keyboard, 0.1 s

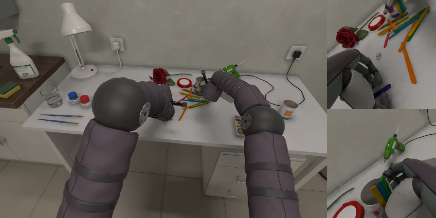R 212 600 854, -42 55 73, 87 0 50, 85, tips 15 -8 140, 21 93 141, 4 91 141, -12 91 136, -27 94 121. L 19 649 637, 0 100 0, -12 0 -99, 11, tips 15 -22 121, 16 -61 122, 7 -35 79, -9 -32 70, -22 -32 62. Camera 649, 0 68 73, 100 0 0

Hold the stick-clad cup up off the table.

R> x7 index 0 -1 0 middle 0 -1 0 ring 0 -1 0 little 0 -1 0 L> x1 index 0 1 0
